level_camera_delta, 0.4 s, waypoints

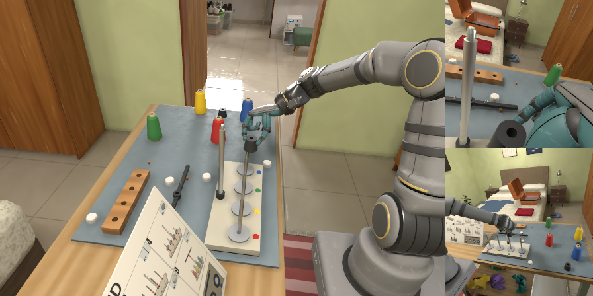R 93 456 667, -27 88 -39, -83 -1 55, 17, tips 12 18 104, 13 59 106, 5 38 53. Base. Camera 662, 2 59 81, 100 -3 0

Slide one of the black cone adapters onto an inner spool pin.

R489517486500500500485t501511498i501489498m500500500 B500500500
